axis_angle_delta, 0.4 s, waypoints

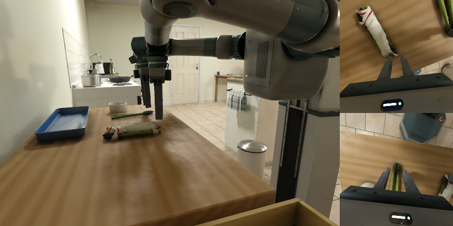R 550 -177 52, -5 -1 -100, -19 98 0, 46. L 505 43 54, 0 0 -100, -11 -99 0, 30. Base. Camera 539 742 235, -10 -96 -24, -99 11 -2

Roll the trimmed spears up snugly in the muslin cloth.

right position: 0.0 0.0 0.0; rotation: -0.06 -0.98 0.19 0.1
left position: -0.8 -0.2 -1.6; rotation: -0.20 0.44 -0.88 0.1; gripper: 3.3
